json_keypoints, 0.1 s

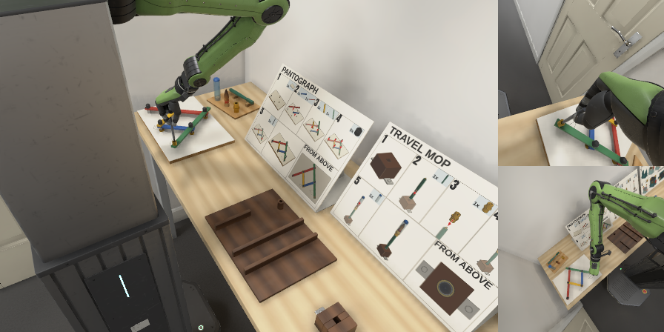R 268 -302 135, 7 -2 -100, 78 62 4, 0, tips 15 37 124, 16 54 126, 7 45 63, -10 43 56. Base. Camera -698 -13 755, 66 -40 -64, -52 -85 0
{"arm": {"points": [258.7, -299.5, 254.5, 259.7, -308.6, 134.4, 275.4, -296.2, 135.3], "thumb": [15.3, 36.6, 123.7], "index": [16.5, 54.2, 125.7], "middle": [6.6, 44.6, 63.1], "ring": [-9.8, 43.4, 56.0]}, "base": [0.0, 0.0, 0.000]}

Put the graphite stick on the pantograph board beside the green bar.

{"arm": {"points": [258.4, -300.1, 247.8, 259.1, -309.4, 127.7, 275.3, -296.6, 128.6], "thumb": [17.4, 47.3, 120.1], "index": [18.3, 43.2, 121.5], "middle": [6.6, 44.6, 62.9], "ring": [-9.8, 43.5, 56.0]}}
